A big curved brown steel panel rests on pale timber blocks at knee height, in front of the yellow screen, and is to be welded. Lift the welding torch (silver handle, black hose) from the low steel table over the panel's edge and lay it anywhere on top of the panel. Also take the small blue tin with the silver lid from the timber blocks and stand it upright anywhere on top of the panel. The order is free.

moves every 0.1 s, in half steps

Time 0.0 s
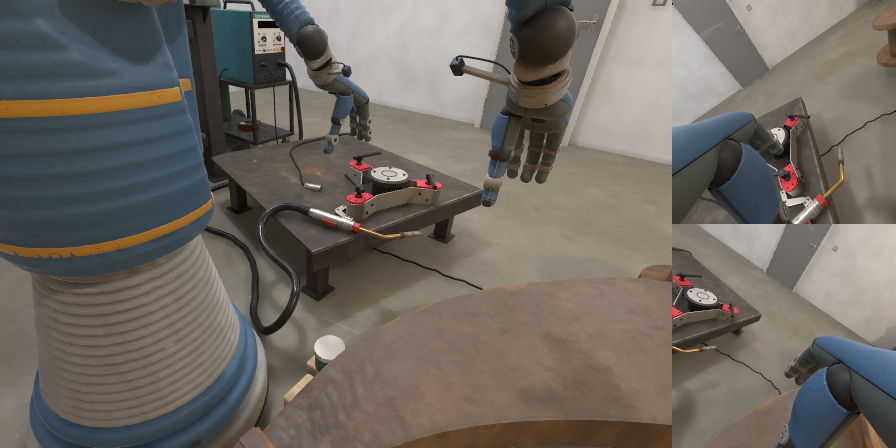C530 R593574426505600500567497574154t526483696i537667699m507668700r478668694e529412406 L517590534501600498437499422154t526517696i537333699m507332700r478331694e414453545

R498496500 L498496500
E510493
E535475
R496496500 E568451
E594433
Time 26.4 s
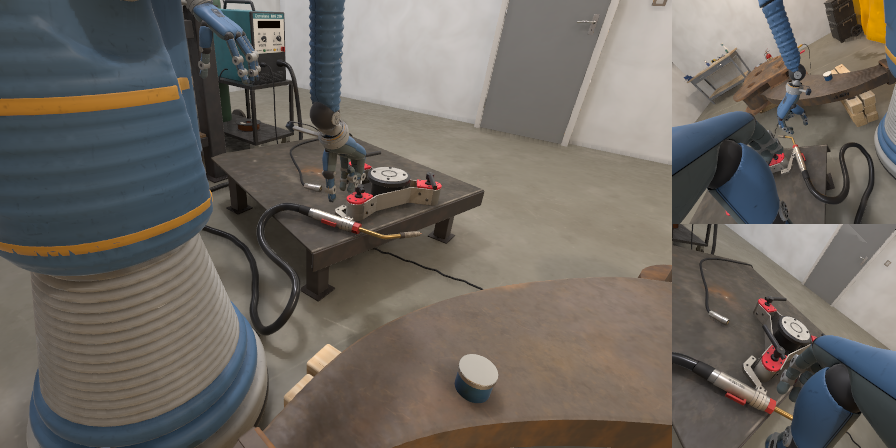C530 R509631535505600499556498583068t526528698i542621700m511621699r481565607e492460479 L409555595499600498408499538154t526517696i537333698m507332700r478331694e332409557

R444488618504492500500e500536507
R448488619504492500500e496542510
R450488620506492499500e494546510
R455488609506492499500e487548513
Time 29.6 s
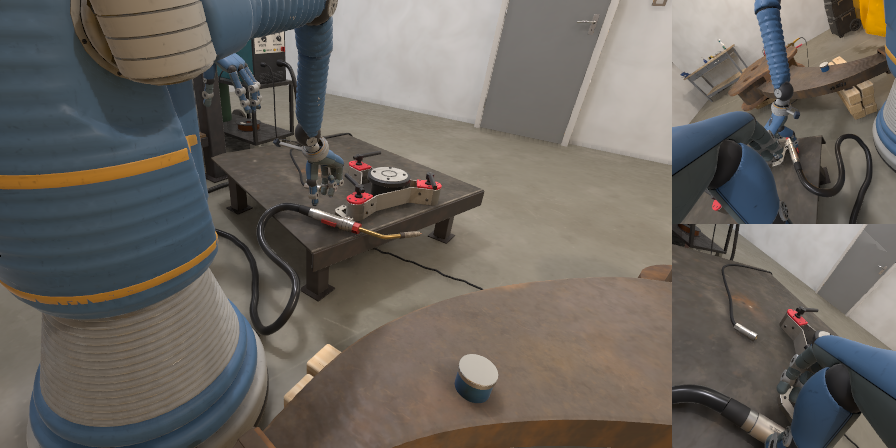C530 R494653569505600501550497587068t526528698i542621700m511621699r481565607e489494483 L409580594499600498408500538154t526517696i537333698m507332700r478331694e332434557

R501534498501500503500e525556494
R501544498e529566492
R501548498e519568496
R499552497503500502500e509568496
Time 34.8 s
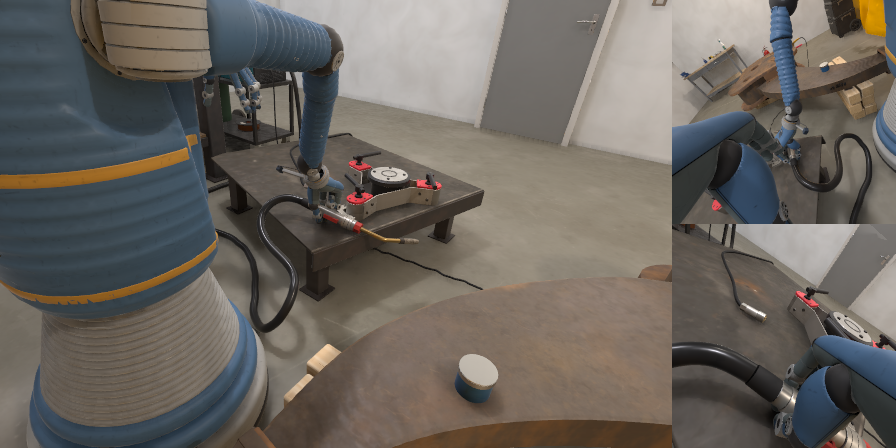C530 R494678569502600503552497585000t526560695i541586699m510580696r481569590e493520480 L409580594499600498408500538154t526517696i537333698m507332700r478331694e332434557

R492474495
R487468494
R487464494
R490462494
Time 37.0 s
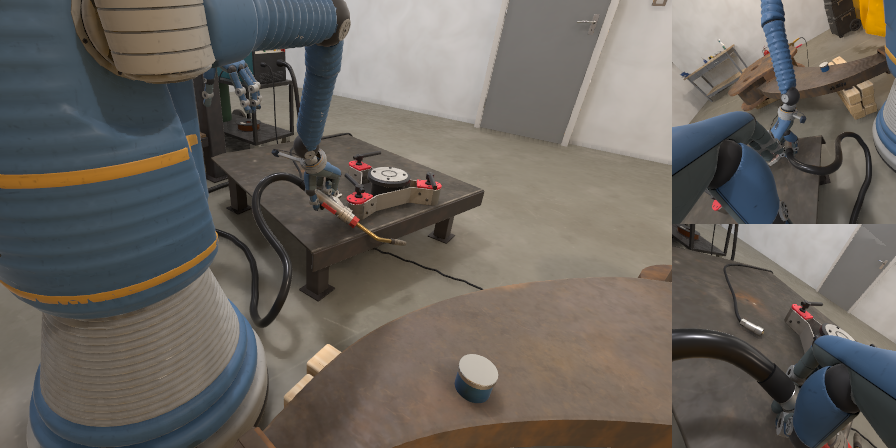C530 R491662567501600504551496586000t524561694i540582698m510583698r481569590e496504480 L409580594499600498408500538154t526517696i537333698m507332700r478331694e332434557

hold
hold
hold
hold
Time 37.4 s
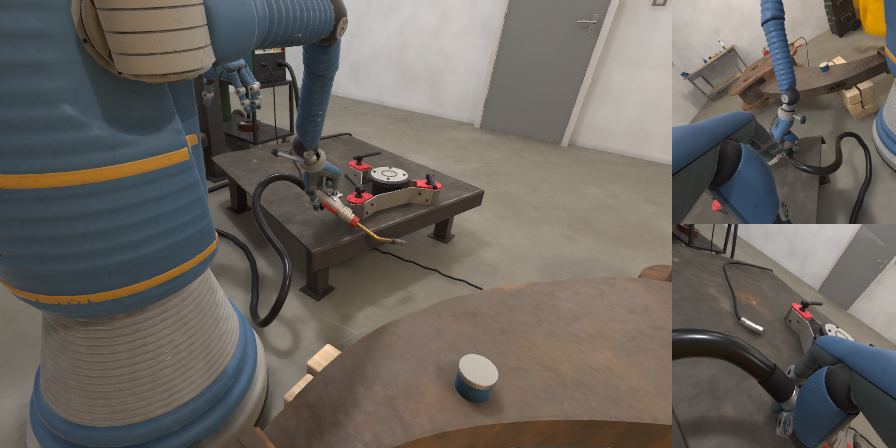C530 R491662567502600503551497586000t524561694i540581698m510583698r481569590e494503481 L409580594499600498408500538154t526517696i537333698m507332700r478331694e332434557

R500486493498500496500
R499480487497500493500e487490506
R496474483496500488500
R495468478494502484500e472474511
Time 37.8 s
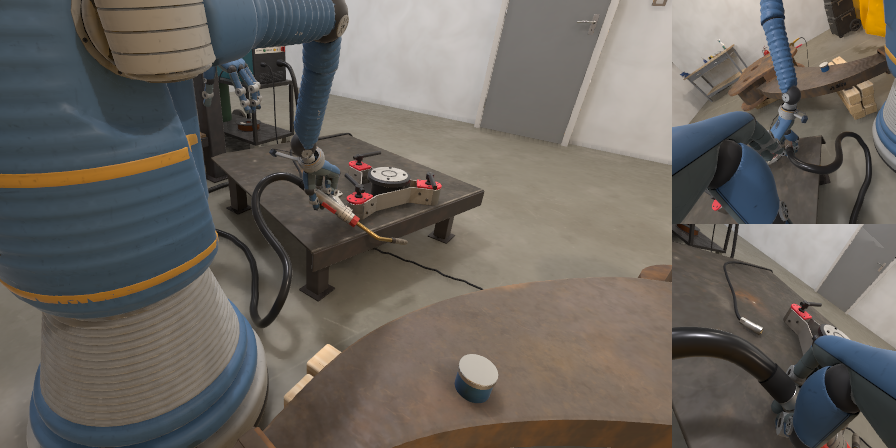C530 R491661566505600502551496586000t524561694i540581697m510583698r481569590e495502480 L409580594499600498408499538154t526517696i537333698m507332700r478331694e332433557

R493466477492500483500
R493466474490502482500e466470512
R494466475490500482500t507521494i498487495m499487493
R498466477490502482500e469478511
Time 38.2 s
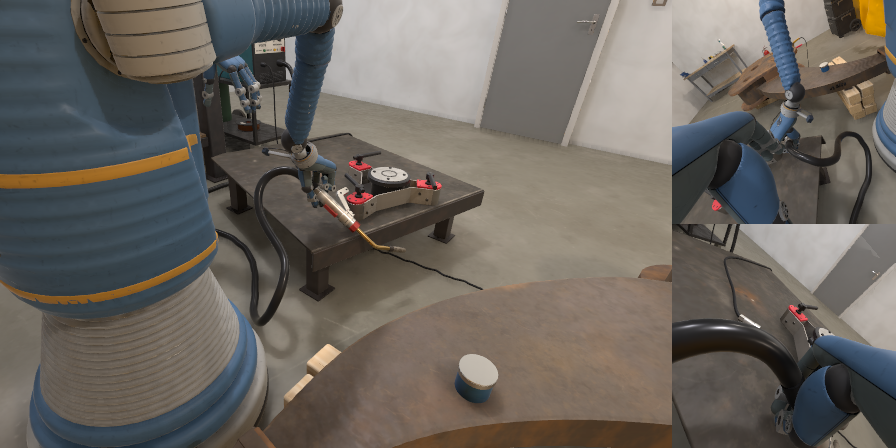C530 R490656562514599499551494586000t526564694i540579697m510580697r481569590e492498482 L409580594499600498408500538154t526517696i537333698m507332700r478331694e332433557

R502470478490502482500t504522492i498489496m499488494e473482509
R503478476489502484500t503523491i497488496m500490495e481494507
R503478481491500485500e484496506
R503476481491500485500t504524491m499489495e485492505
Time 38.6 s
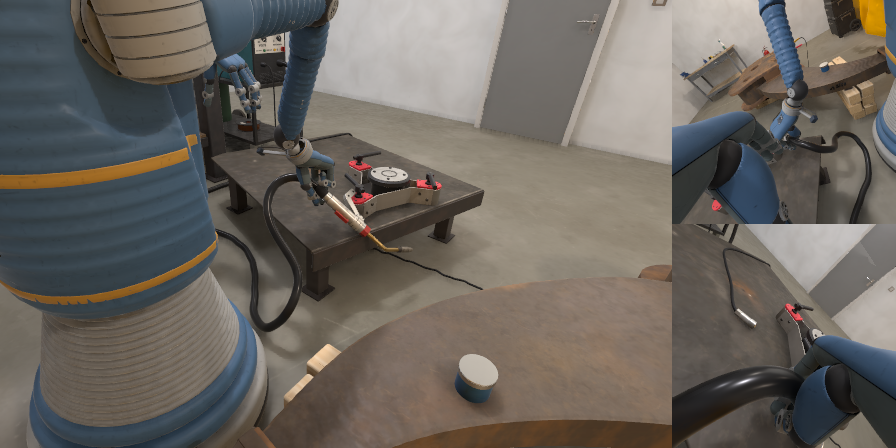C530 R491653559523597495551492586000t526564695i540578698m511579697r481569590e489495483 L409580594499600498408499538154t526517696i537333698m507332700r478331694e332434557

R503476481492500483500i497487495e485496505
R505476482492502483500t504525491m498488494e488500504
R506472483491502480500m499487493e485498505
R505470484491502480500t504526490i496486494e484500506
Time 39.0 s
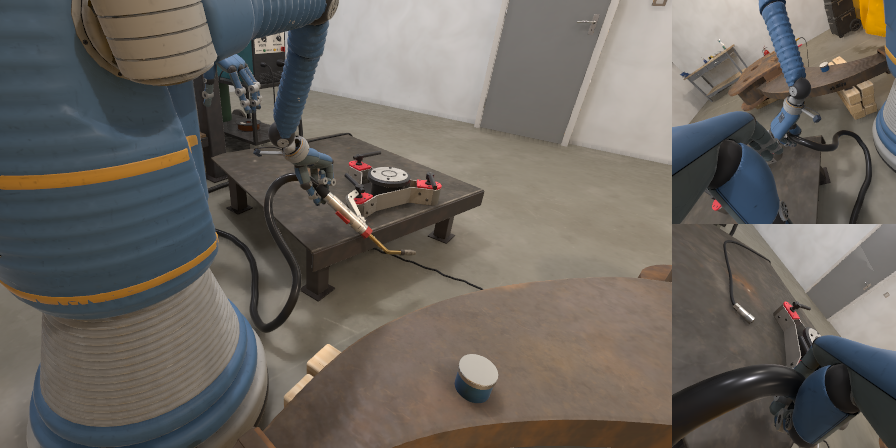C530 R492651556529595492550492586000t526564696i541578699m510578698r481569590e489494482 L409580594499600498408500538154t526517696i537333698m507332700r478331694e332434557

R501474487493500481500m499487493e487504506
R502478489495500482500e490510505
R502482494495500485500m498486492
Rt504527489m498486492
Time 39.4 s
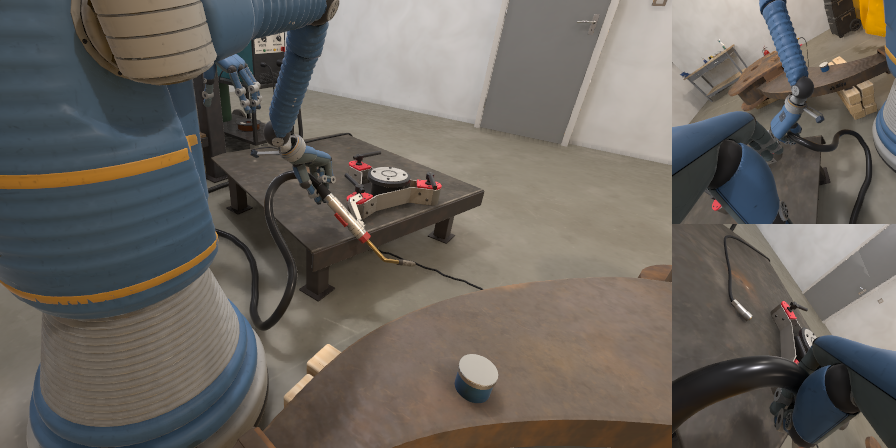C530 R492649554535593490550490586000t526564696i541578699m510578699r481569590e489494482 L409580594499600498408500538154t526517696i537333698m507332700r478331694e332434557

hold
hold
hold
R498498499497500498500
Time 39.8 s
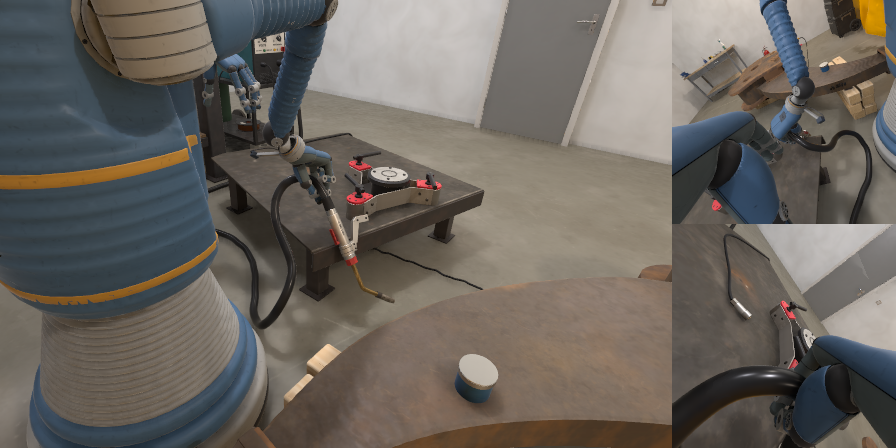C530 R493649554537593490549490586000t526564696i541578699m509577698r481569590e489494483 L409580594499600498408500538154t526517696i537333698m507332700r478331694e332434557

R496488500
hold
R497484501498502499500 L501496498
hold
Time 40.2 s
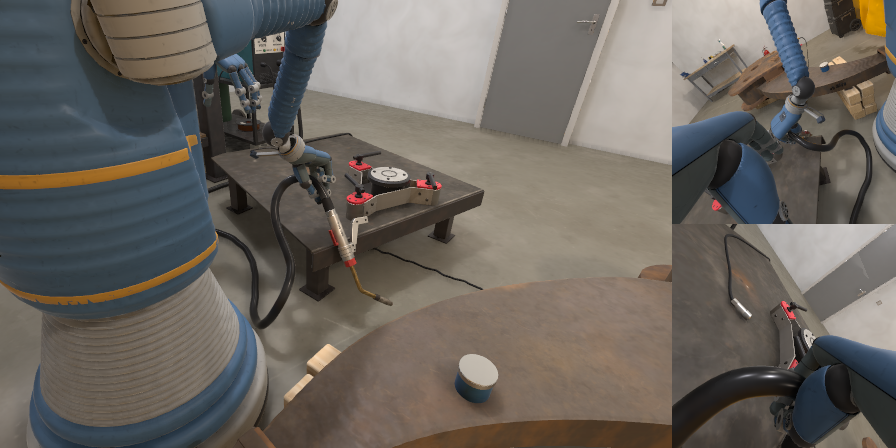C530 R493649554536593490549490586000t526564696i541578699m509577698r481569590e489494483 L409580594499600498408500538154t526517696i537333698m507332700r478331694e332434557

hold
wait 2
R493492503e499512502 L499496497
R490494505497500501500e508518498
R485496509499500502500e518526495
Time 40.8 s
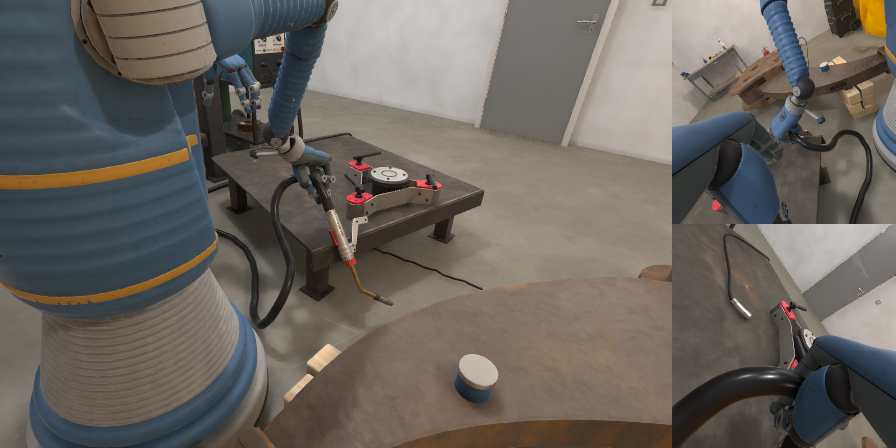C530 R492649554536593490550490586000t526564696i541578699m509577698r481569590e489495482 L409580595499600498408500538154t526517696i537333698m507332700r478331694e332434557

R483496513500500504500e517528496
R480498516501500506500e511526498
R478498517500500507500e504522500
R476502516500500507500e506524499
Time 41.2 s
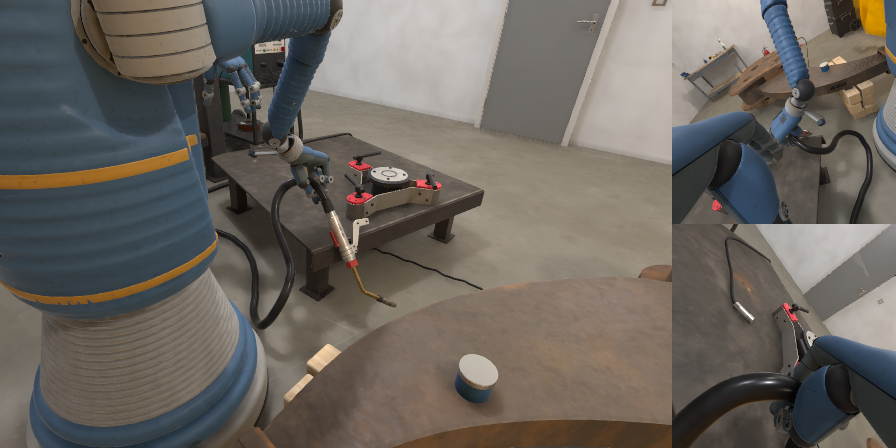C530 R490650557534593491549490586000t526564696i541577699m509576698r481569590e492498482 L409580594499600498408500538154t526517696i537333698m507332700r478331694e332434557

R476500516500500507500e511530498
R477508518501500506500e512540496
R478510517501500506500e512542496
R479510515501500506500e506538499
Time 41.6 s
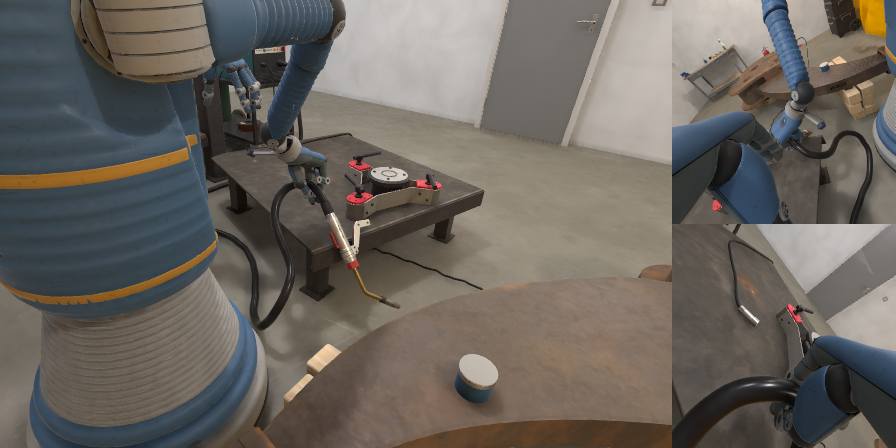C530 R486652559532594491550492586000t526564696i541577699m509576698r481569590e494503481 L409580594499600498408500538154t526517696i537333698m507332700r478331694e332434557

R476504516503500507500
R475502517503500507500
R473504516503500507500
R473504516503500507500
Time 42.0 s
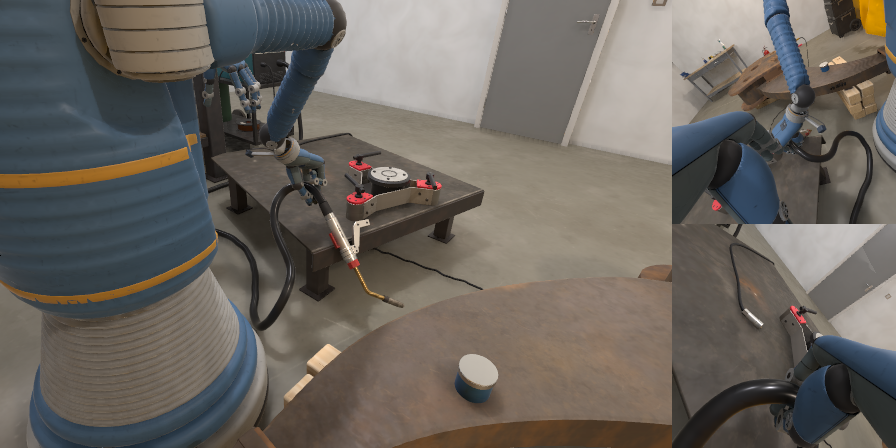C530 R484654562529595492550492586000t526564696i541577699m509576698r481569590e494506481 L409580594499600498408499538154t526517696i537333698m507332700r478331694e332434557

R474506514502500508500
R474506514
R474506514501500506500
R473506516501498506500
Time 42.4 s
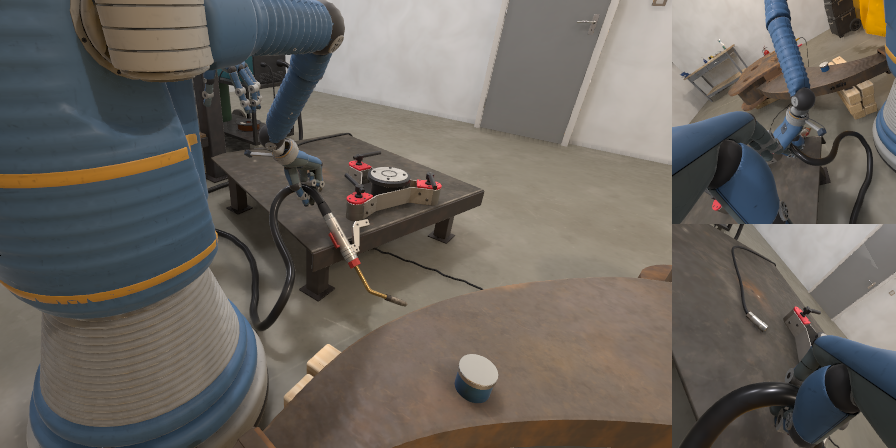C530 R480657564525596493551493586000t526564696i541577699m509576698r481569590e493509481 L409580595499600498408499538154t526517696i537333698m507332700r478331694e332434557

R472504515503498507500
R473504516
R473504516501500506500
R473504516501500506500
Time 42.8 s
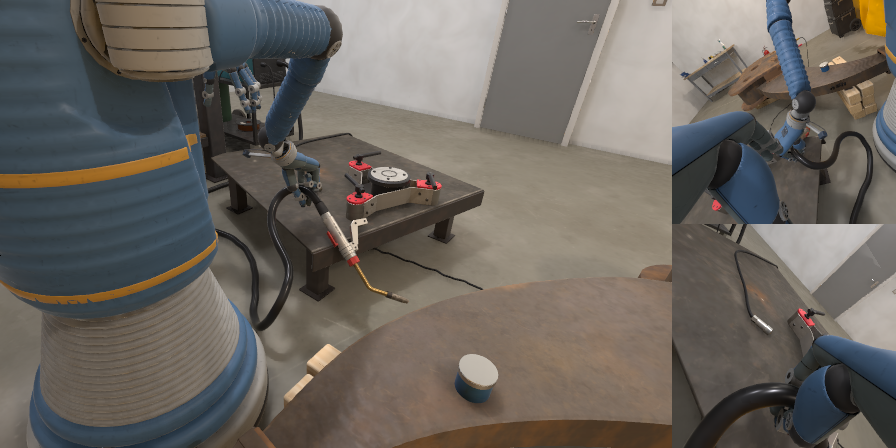C530 R477659567523597494550493586000t526564696i541578699m509576698r481569590e492512482 L409580594499600498408499538154t526517696i537333698m507332700r478331694e332434557

R473506516501500506500
R475504513
R479502510502500504500
R482498505
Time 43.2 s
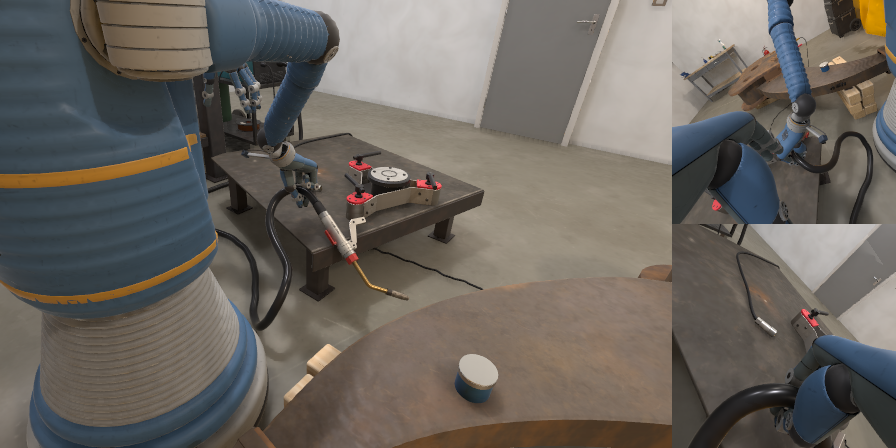C530 R474661569520598495551494586000t526564696i541578699m509576698r481569590e491514482 L409580595499600498408499538154t526517696i537333698m507332700r478331694e332434557

hold
hold
hold
R495490497
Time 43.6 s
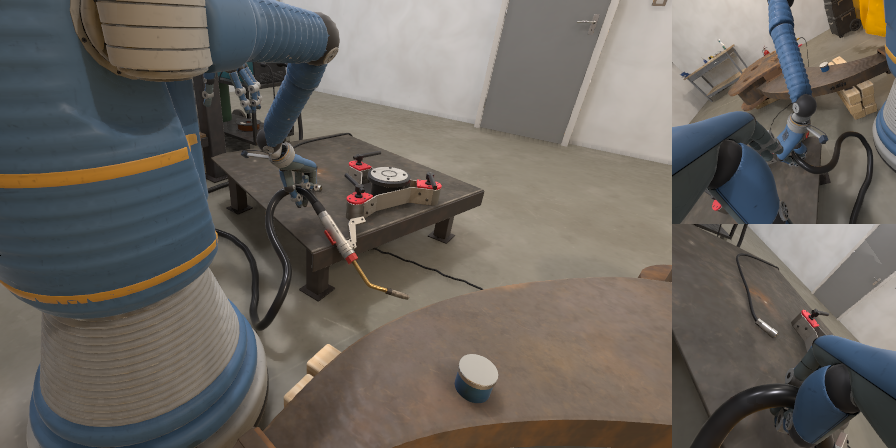C530 R474661569519598496551494586000t526564696i541578699m509576698r481569590e491515482 L409580594499600498408500538154t526517696i537333698m507332700r478331694e332434557

R499484494
R505476489
R510472485
R515470481
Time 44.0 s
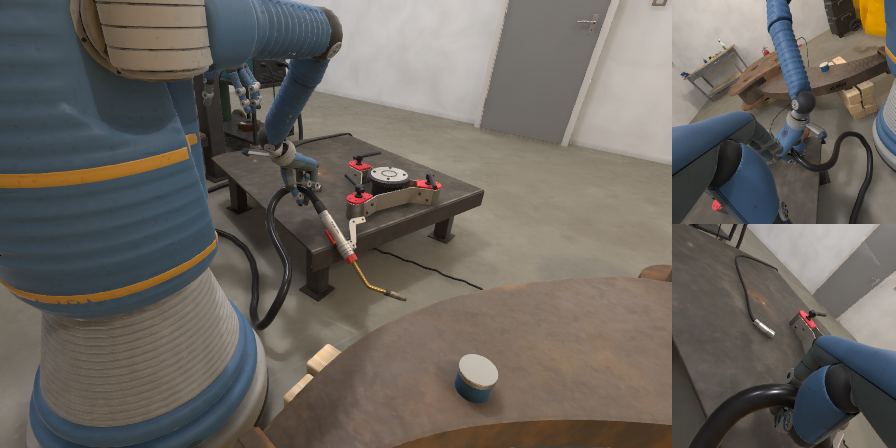C530 R475658568520598496551493586000t526564696i541578699m509576698r481569590e493512481 L409580594499600498408500538154t526517696i537333698m507332700r478331694e332434557

R517470480497500498500
R518468478
R517468477e519480493
R518468478
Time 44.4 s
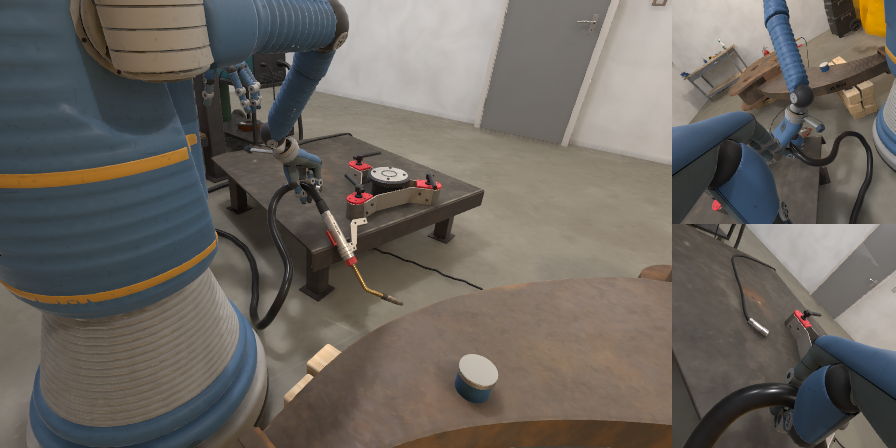C530 R479654564521598496551493586000t526564696i541577699m509576698r481569590e496507480 L409580595499600498408500538154t526517696i537333698m507332700r478331694e332434557

R521468478
R519468477
R517468477
R518468478497500501500
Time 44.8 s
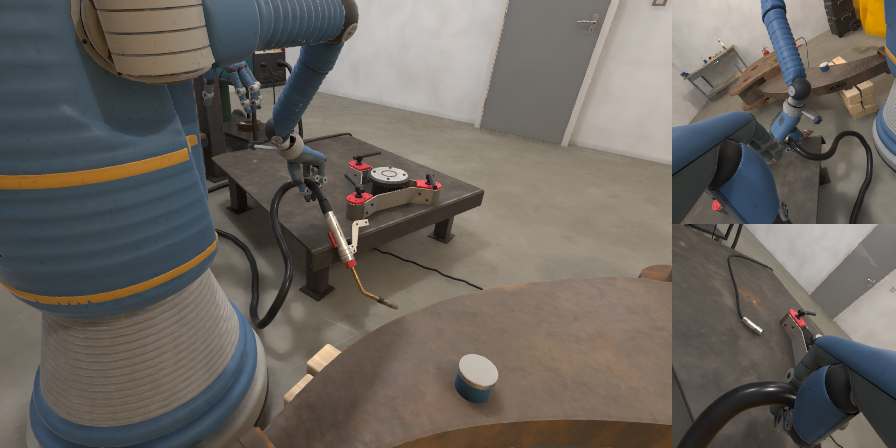C530 R483650561521598496551493586000t526564696i541577699m509576697r481569590e500502477 L409580594499600498408500538154t526517696i537333698m507332700r478331694e332434557

R516468479
R516468479
R517466480
R517466477
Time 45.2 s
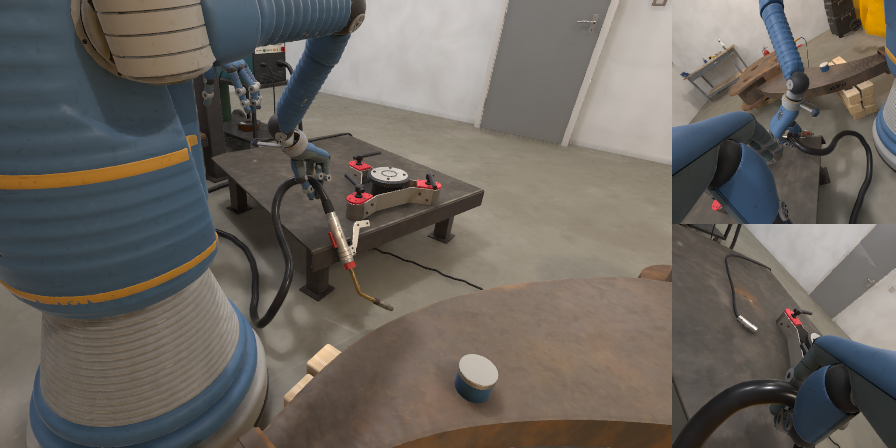C530 R486646557521598496550493586000t526564696i541577699m509576697r481569590e504498475 L409580595499600498408500538154t526517696i537333698m507332700r478331694e332434557

R518466478
R518466478
R517464480
R517462480
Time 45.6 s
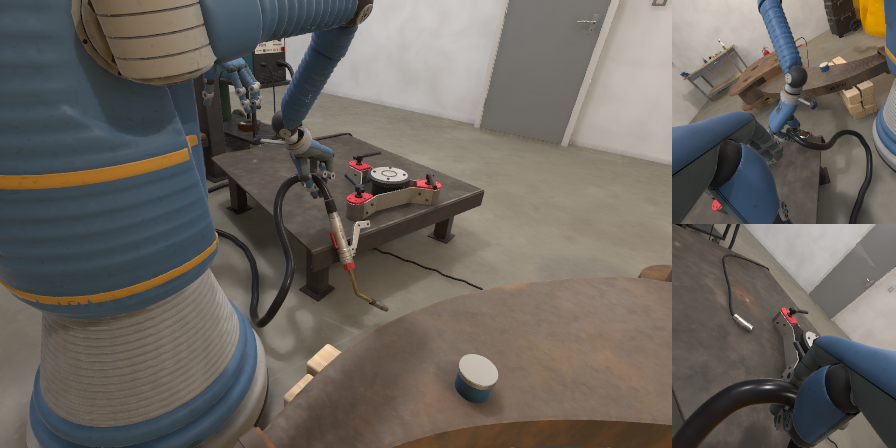C530 R490642553521598496550493586000t526564696i541577698m509576698r481569590e507493472 L409580595499600498408500538154t526517696i537333698m507332700r478331694e332434557

R516458482
R515458481e514474485
R513446482
R515446484
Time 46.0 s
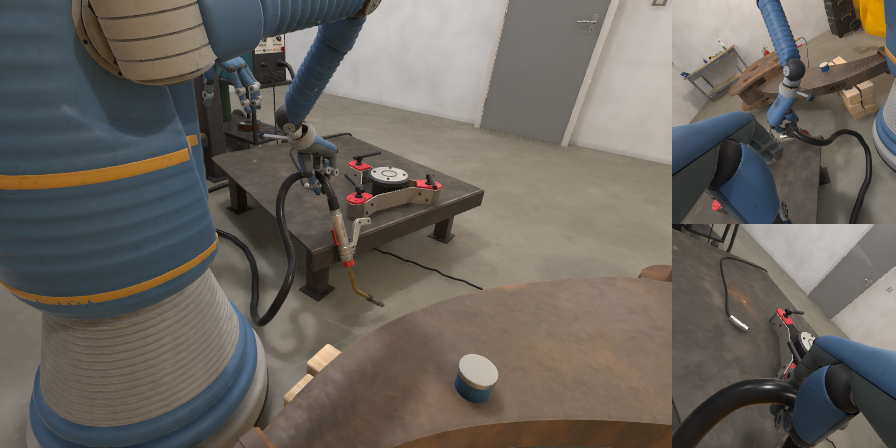C530 R493637550520598497550493586000t525564696i541577698m509577698r481569590e511489469 L409580595499600498408500538154t526517696i537333698m507332700r478331694e332434557

R512446484
R507450488
R504452493
R497450501
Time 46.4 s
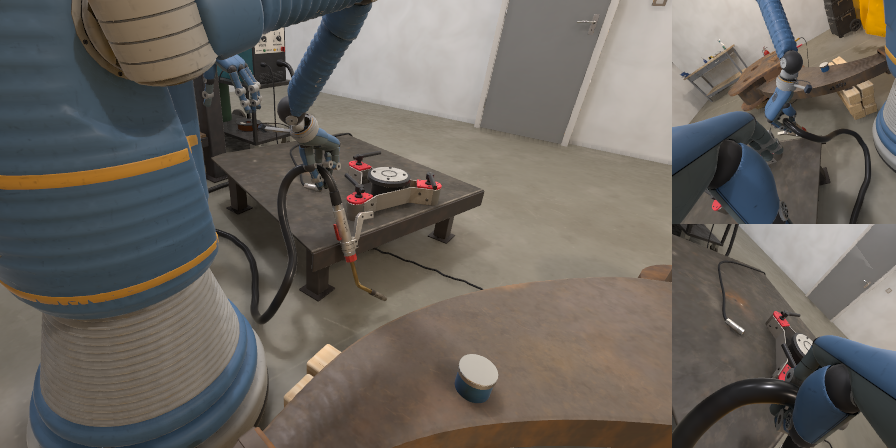C530 R494631549519598497550493586000t526564696i541577698m509577698r481569590e514483465 L409580594499600498408500538154t526517696i537333698m507332700r478331694e332434557

R494448506
R489448507
R487448509495502497500
R489448510
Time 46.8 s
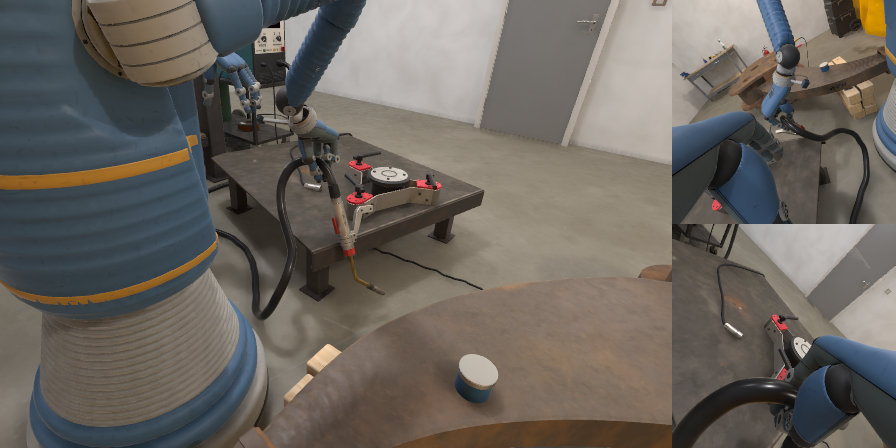C530 R492625550519598496550493587000t526564696i541577698m509577698r481569590e512478465 L409580595499600498408499538154t526517696i537333698m507332700r478331694e332434557

R489448510
R489446510
R489448510e481482507
R490454508e483488508
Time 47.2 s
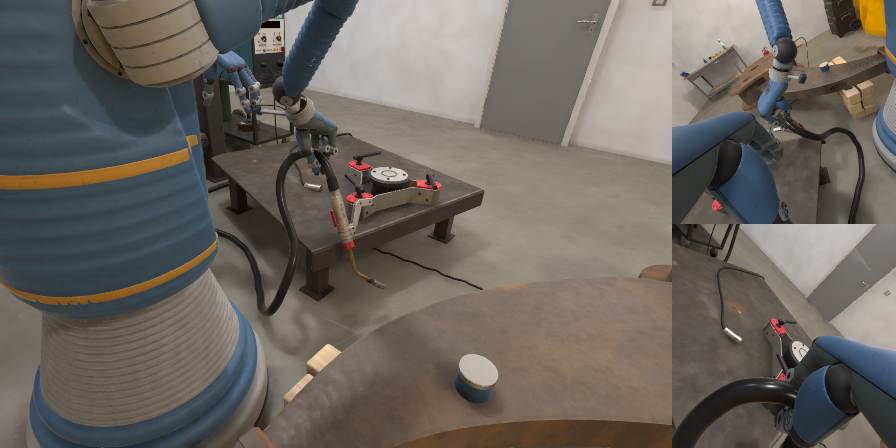C530 R491618551520598496550493587000t526564696i541577698m509577698r481569590e510473465 L409580595499600498408499538154t526517696i537333698m507332700r478331694e332434557

R493460507e485492509
Re484494511
R497478501
R498484499
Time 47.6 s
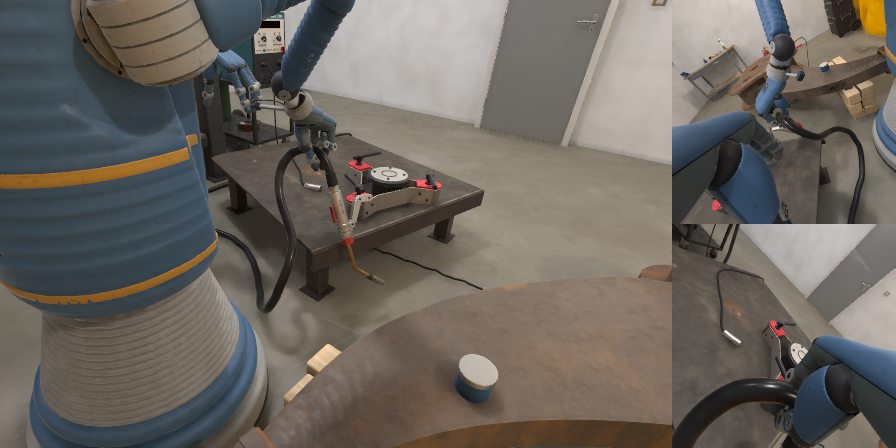C530 R490616552520598496550494587000t526564696i541577698m509577698r481569590e510471464 L409580595499600498408499538154t526517696i537333698m507332700r478331694e332434557

hold
hold
hold
hold
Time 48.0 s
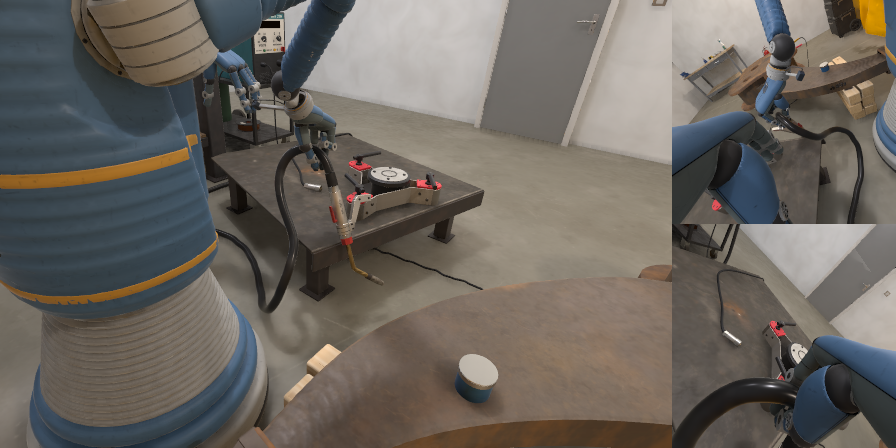C530 R490616552520598496550493587000t526564696i541577698m509577698r481569590e510471464 L409580595499600498408499538154t526517696i537333698m507332700r478331694e332434557

hold
hold
hold
hold
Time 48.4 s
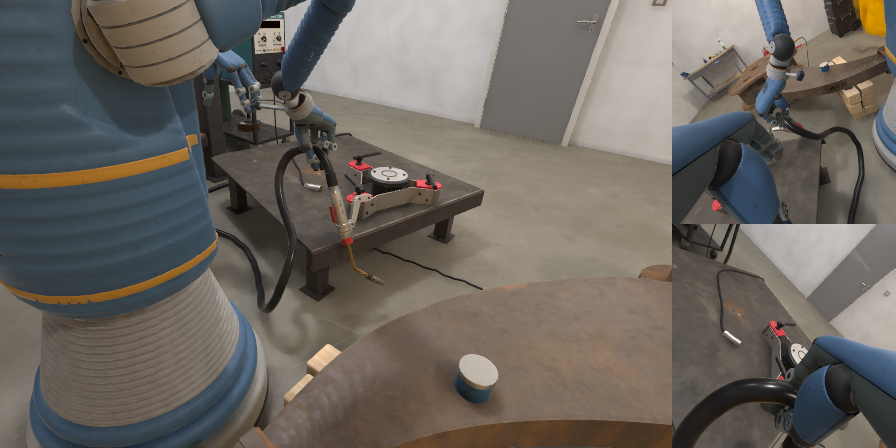C530 R490616552520598496550493587000t526564696i541577698m509577698r481569590e510471464 L409580595499600498408500538154t526517696i537333698m507332700r478331694e332434557

hold
hold
R495484497
R489480495
R479478496
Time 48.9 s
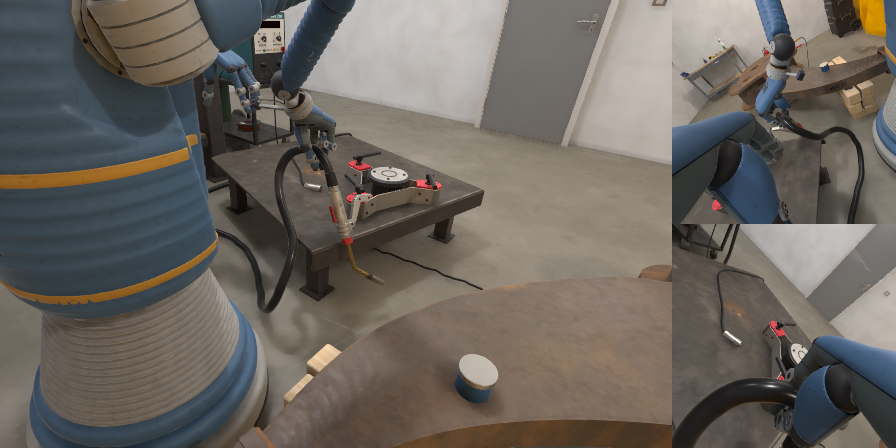C530 R489615552520598496550493587000t526564696i541577698m509577698r481569590e510471464 L409580595499600498408499538154t526517696i537333698m507332700r478331694e332434557

R473478497
R470484502
R471490505
R472496511
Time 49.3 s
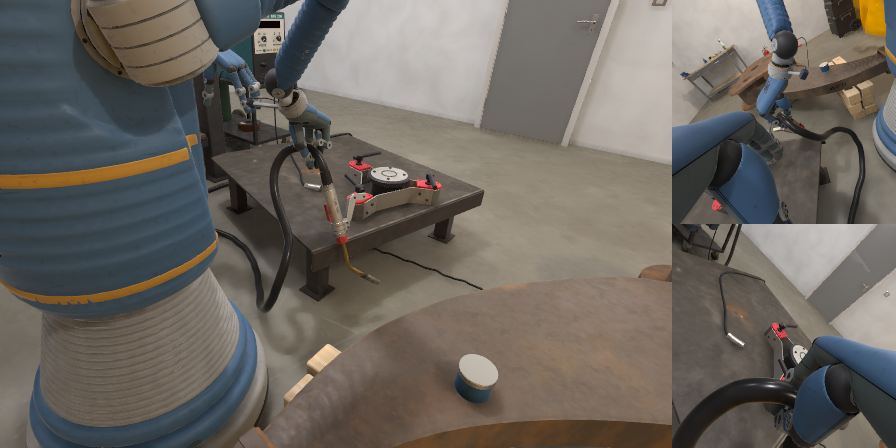C530 R485614552520598496550493587000t526564696i541577698m509577698r481569590e508470466 L409580595499600498408499538154t526517696i537333698m507332700r478331694e332434557

R473502516497502498500
R474504519
R473506521498502499500
R471506520
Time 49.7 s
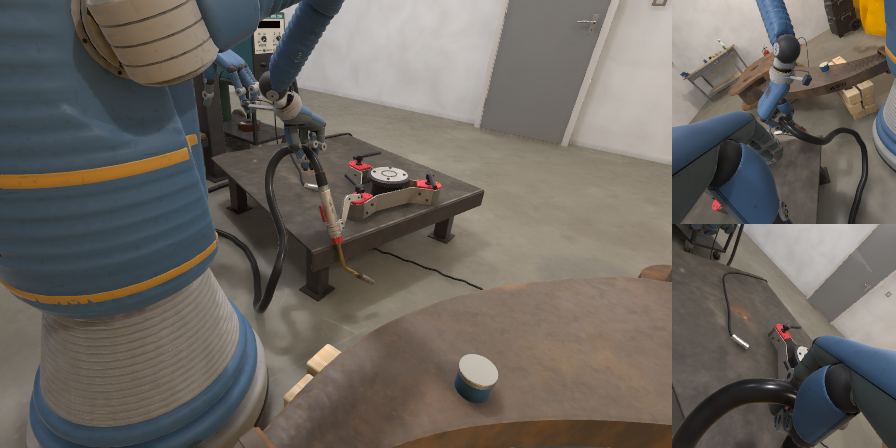C530 R480617555519598496550494587000t526564696i541577698m509577698r481569590e504473469 L409580595499600498408499538154t526517696i537333698m507332700r478331694e332434557

R474506519
R474506519498502499500
R474508519
R474510519
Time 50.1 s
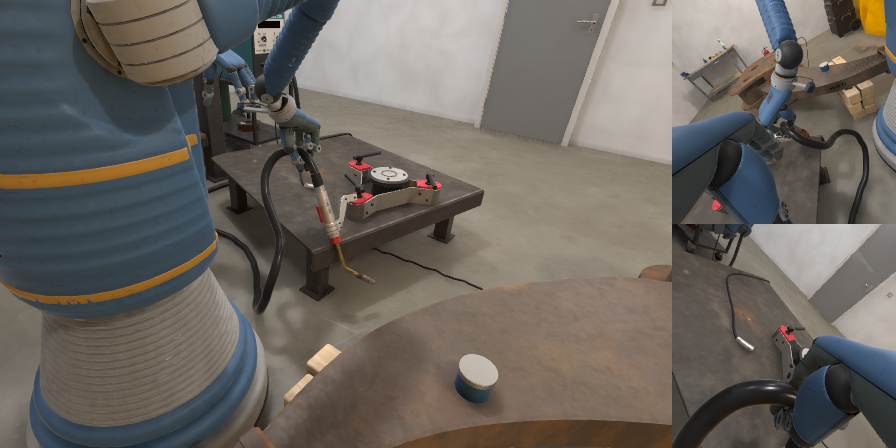C530 R476620559520598496550494587000t526564696i541577699m509577698r481569590e500476473 L409580594499600498408499538154t526517696i537333698m507332700r478331694e332434557

R474512519499502502500
R475514517
R478520517501502503500
R478520517501502503500
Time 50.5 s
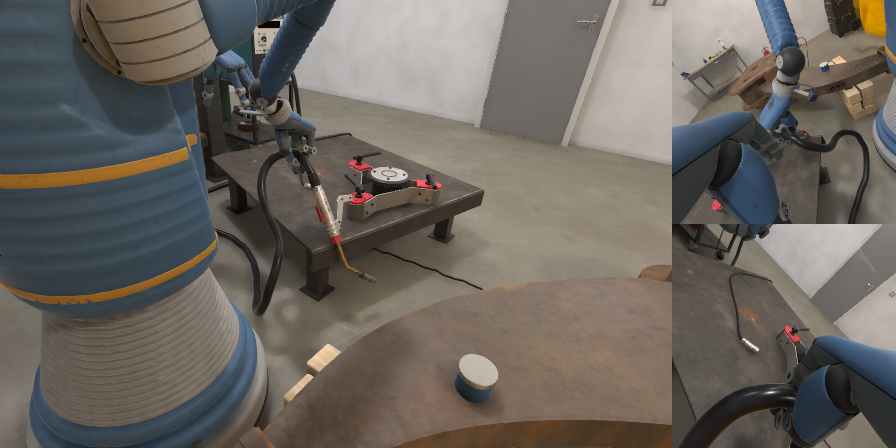C530 R472624563519598495550494587000t526564696i541577699m509576698r481569590e496480476 L409580595499600498408499538154t526517696i537333698m507332700r478331694e332434557

R478520517502502504500
R480520516
R478518517502502504500
R482518517502502504500
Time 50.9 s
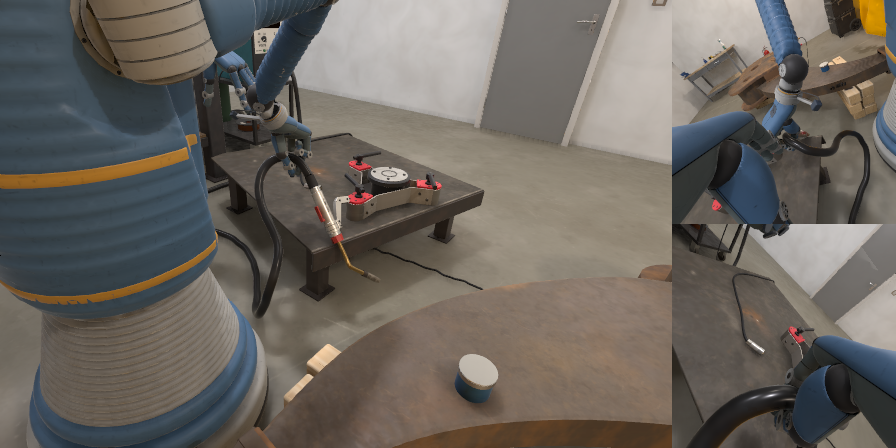C530 R468628566518598496550494586000t526564696i541577699m509576697r481569590e493485479 L409580595499600498408499538154t526517696i537333698m507332700r478331694e332434557

R480522516
R480524516502500504500
R480524516504500505500
R482522517503500507500e496548510
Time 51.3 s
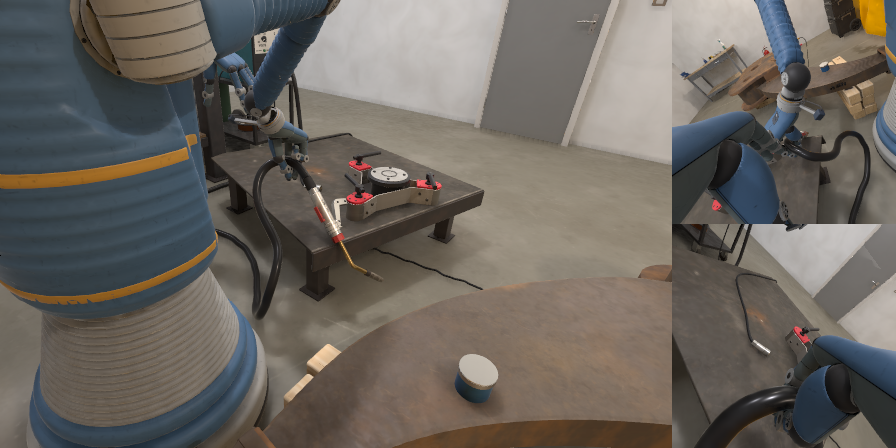C530 R464633569517598496550495586000t526564696i541577699m509576697r481569590e491490481 L409580595499600498408499538154t526517696i537333698m507332700r478331694e332434557

R482520517
R482520517503500507500
R482520517503500507500
R482520517
